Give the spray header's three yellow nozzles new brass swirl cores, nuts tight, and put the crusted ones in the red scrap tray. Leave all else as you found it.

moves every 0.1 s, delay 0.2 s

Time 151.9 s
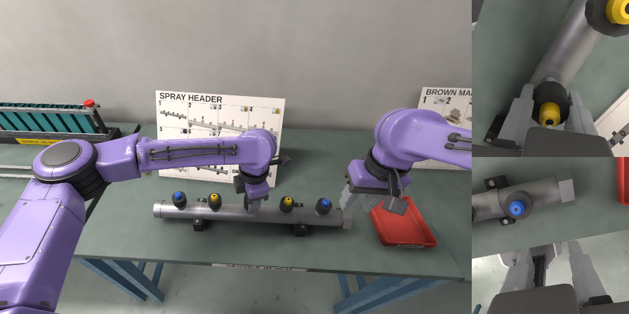C546 R569609316498600499600502493040e623542254 L512631332501600498469502595036e429571312 E505546

L500500499500459500500
L500500499500451500500
L500500499500445500500e502482498
L500499498500442500500
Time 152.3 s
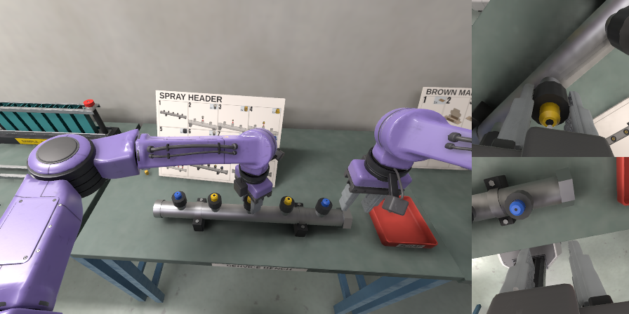C546 R569608316498600499600502493040e623541254 L512630333502600499433502574036e429567312 E505546

L500499498500441500500e503482498
L500499498500441500500
L500499498500441500500
L500499498500441500500e505480496
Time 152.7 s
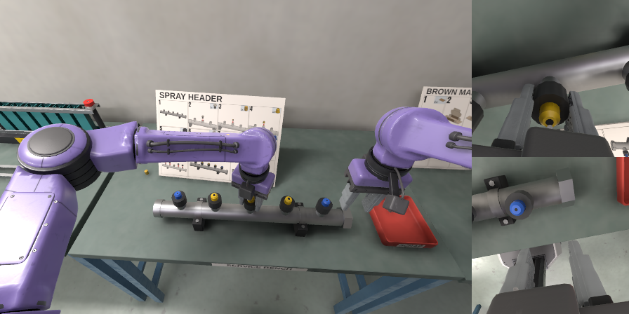C546 R569608316498600499600502493040e623541254 L511630333502600500404502529036e430561311 E505546

L500499498500441500500
L500499498500441500500
L500499498500441500500e507479495
L500499498500441500500
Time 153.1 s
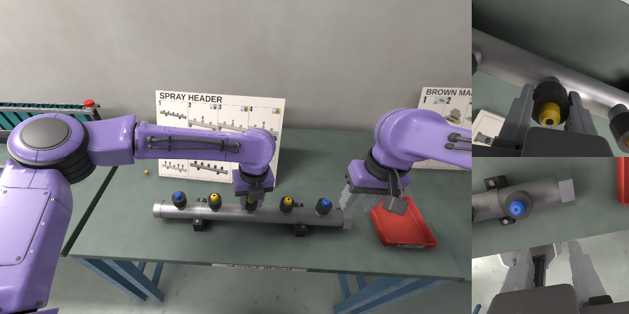C546 R569609316498600499600502493040e623541254 L509630333502600501405502468036e432555310 E505546

L500499498500441500500
L500499498500441500500e509480493
L500499498500441500500
L500499499500441500500
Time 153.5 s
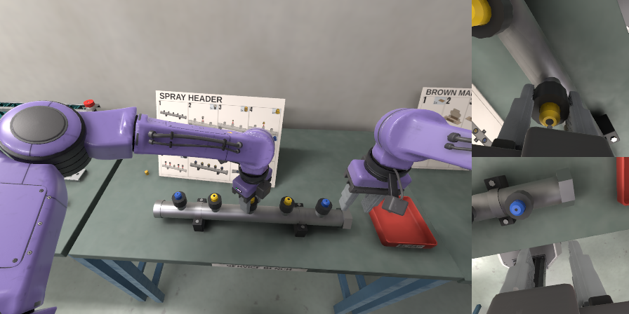C546 R569609316498600499600502493040e623542254 L509631332501600502442502418036e435549308 E505546

L500499499500441500500e512479491
L500499499500441500500
L501499499500441500500
L501499499500441500500e515480489
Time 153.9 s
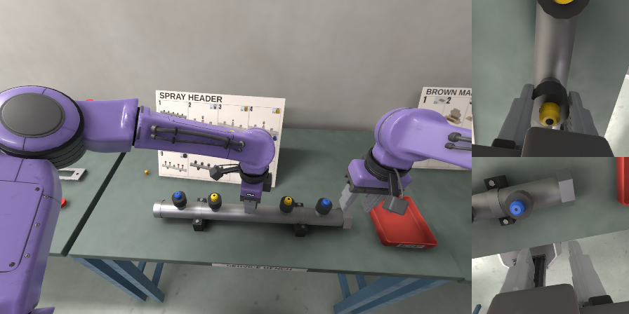C546 R569609316498600499600502493040e623541254 L508630331499600502510502400036e438542305 E505546

L501499499500441500500
L500499499500441500500
L500499499500441500500e518481487
L500499499500442500500
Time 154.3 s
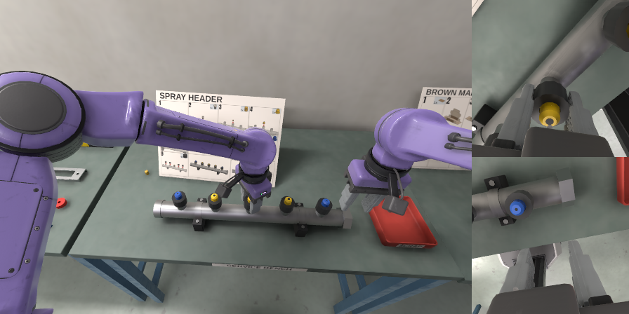C546 R569609316498600499600502493040e623542254 L509630330498600502560502420036e443536302 E505546

L500499499500442500500
L500499499500442500500e520484485
L500499499500441500500
L500499499500441500500
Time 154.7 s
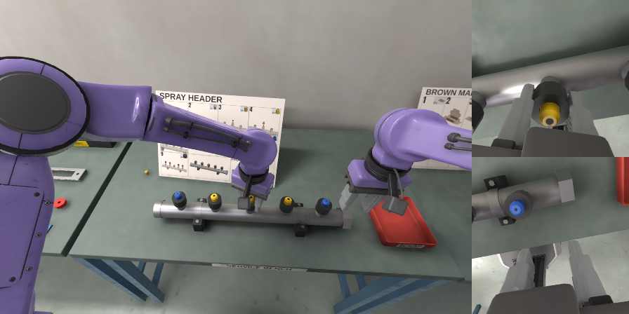C546 R569609316498600499600502493040e623542254 L510630329498600500596502471036e449530297 E505546

L500499499500441500500
L500499499500441500500e522489483
L500499499500441500500
L500499499500441500500
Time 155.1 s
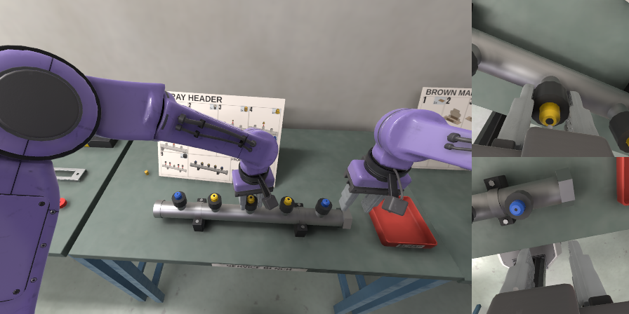C546 R569609316498600499600502493040e623542254 L511630330498600499595502533036e456526292 E505546

L500499499500442500500
L500499499500442500500e518495486
L500499499500442500500e514496489
L500499499500441500500e509498493
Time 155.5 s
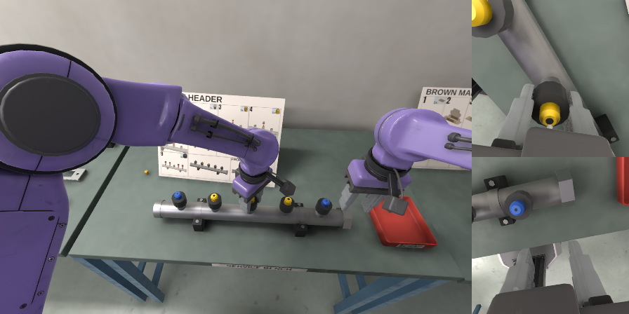C546 R569609316498600499600502493040e623541254 L512630331499600498551502586036e462523286 E505546

L499499499500441500500e506498495
L499499499500443500500e503499497
L499499498500451500500e502499498
L499499498500465500500
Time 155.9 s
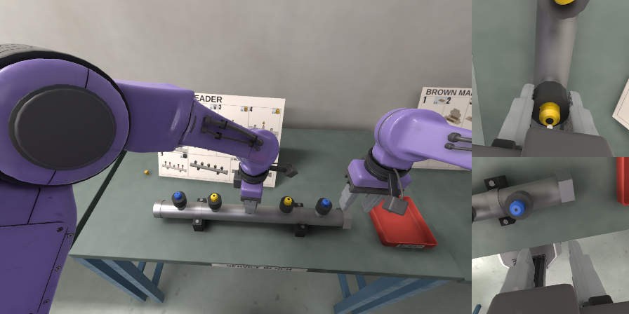C546 R569609316498600499600502493040e623541254 L512630332501600498498502600036e465523284 E505546

L499499498500480500500
hold
hold
hold
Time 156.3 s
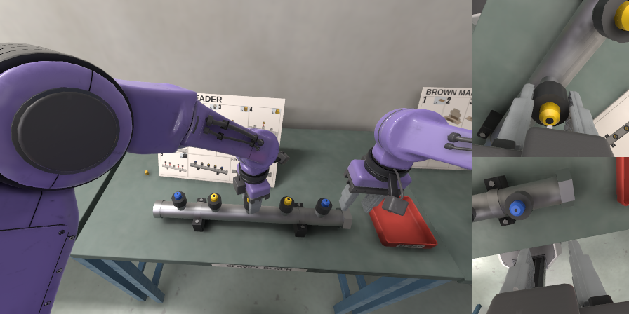C546 R569609316498600499600502493040e623542254 L512630332501600498461502592036e466523284 E505546

L499499498500500500500
hold
L499499498500500500516
hold
hold
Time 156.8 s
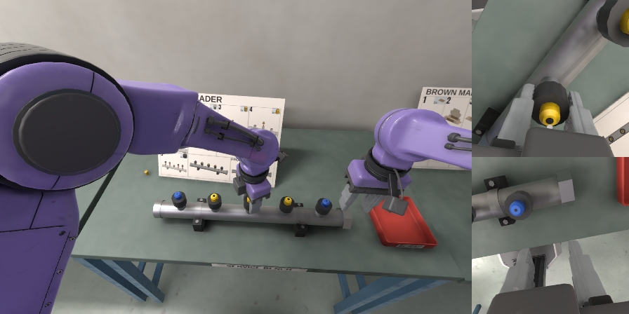C546 R569609316498600499600502493040e623542254 L512630332501600498459502591036e466523284 E505546

L500500500500501500500
hold
hold
L500500500
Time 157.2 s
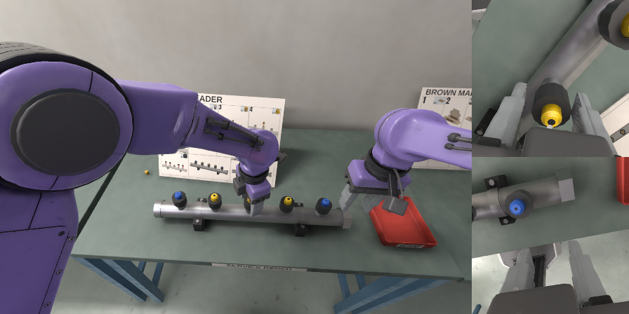C546 R569609316498600499600502493040e623542254 L512630332501600498460502591052e466523284 E505546

hold
hold
L500500500500511500500
L500500500500524500500
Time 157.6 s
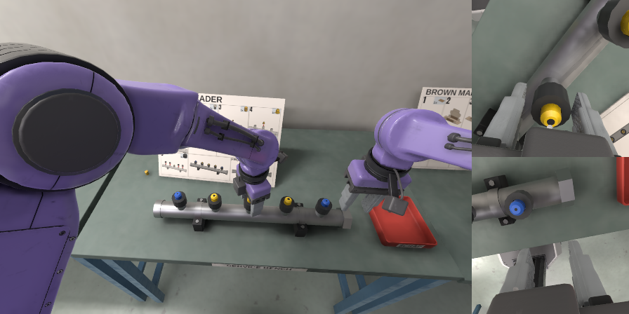C546 R569609316498600499600502493040e623542254 L512630332501600498460502592052e466523284 E505546

L500500500500542500500e482504514
L500500500500556500500
L500500500500566500500
L500500500500571500500e471512523
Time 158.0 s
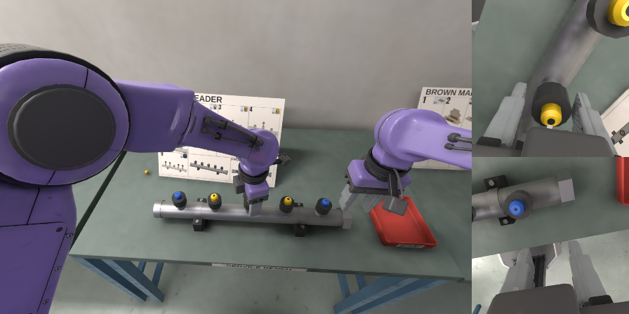C546 R569609316498600499600502493040e623542254 L512630332500600498494502600052e462524287 E505546

L500500500500573500500
L500500500500574500500
L500500501500574500500e472518522
L500499501500573500500
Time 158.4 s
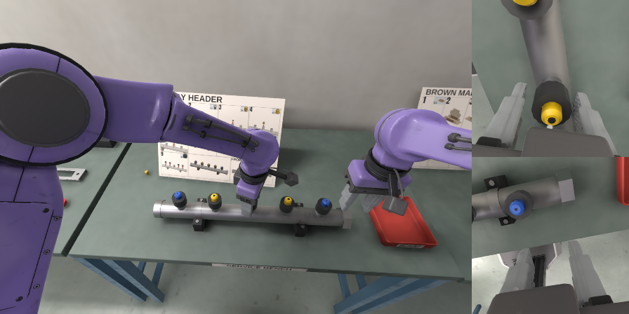C546 R569609316498600499600502493040e623542254 L512630330499600498557502582052e453527294 E505546

L500499501500573500500e473523521
L500499501500573500500
L500500500500573500500
L499500500500573500500e478526516
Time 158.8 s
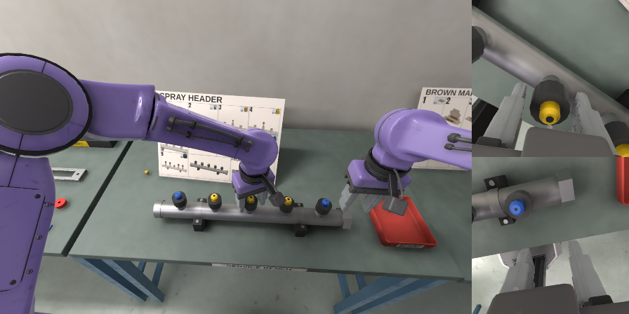C546 R569609316498600499600502493040e623542254 L511630329498600499600502507052e445534300 E505546

L499500500500573500500
L500500500500574500500e481528515
L500500500500574500500
L500501500500574500500e485528512
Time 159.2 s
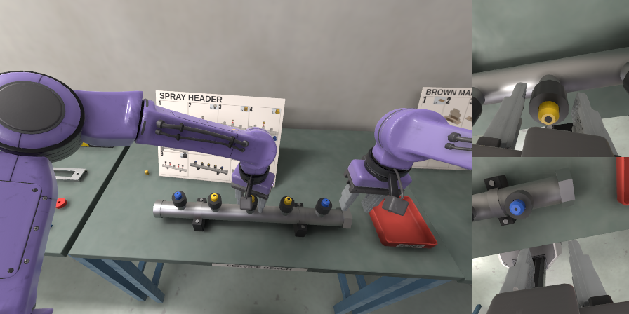C546 R569608316498600499600502493040e623542254 L510630330498600501582502443052e438541305 E505546

L500501500500573500500
L500500500500573500500e487528510
L500500500500573500500
L499500500500574500500e490527508
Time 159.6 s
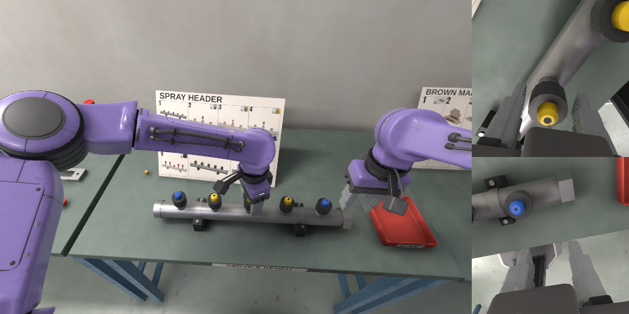C546 R569609316498600499600502493040e623541254 L509630331499600502517502401052e434549308 E505546

L499500500501574500500
L500500500500574500500e492527506
L500500500500573500500
L500500500500573500500e494527504
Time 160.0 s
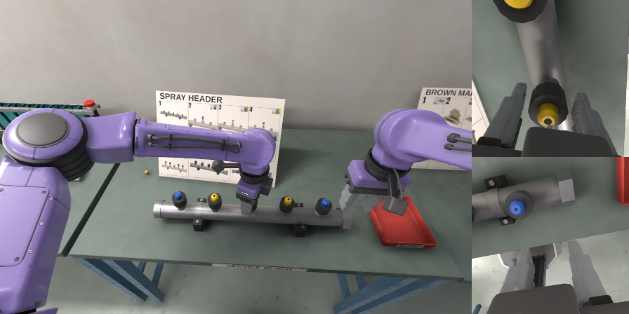C546 R569609316498600499600502493040e623542254 L509630332501600502442502419052e431558310 E505546

L500500501500573500500
L500500501500574500500e496527503
L500500501500574500500
L500500500500574499500e497526502
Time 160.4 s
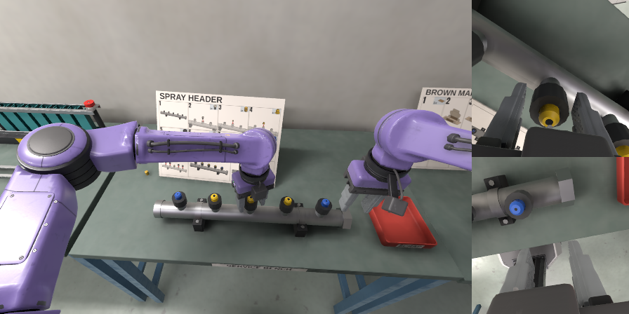C546 R569608316498600499600502493040e623542254 L510630333502600500400502493052e430565312 E505546

L500501500500574499500
L500500499500573499500e497525500
L500500499500573500500
L500500500500572500500e499525499
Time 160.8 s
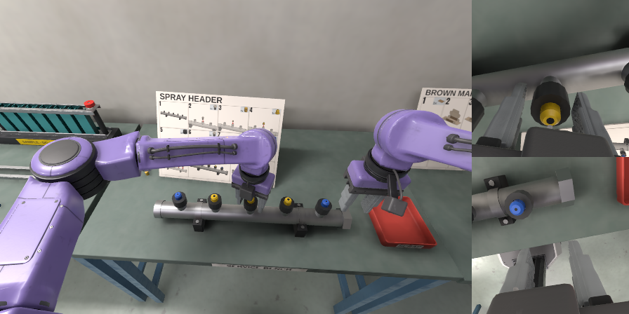C546 R569609316498600499600502493040e623542254 L511630333502600499419503559052e429573312 E505546

L500500500500563500500
L500500500500550500500
L500500500500532500500
hold
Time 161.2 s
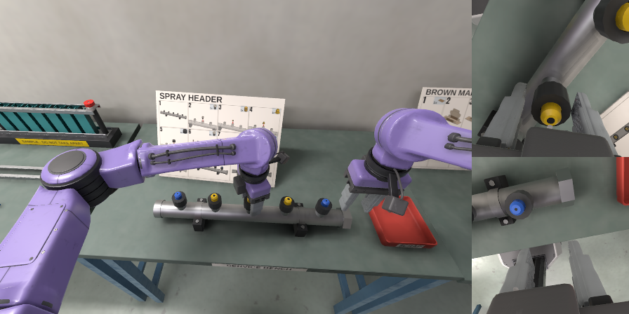C546 R569609316498600499600502493040e623542254 L512631332501600497485503599052e429580312 E505546

L500500500500507500500
hold
hold
hold
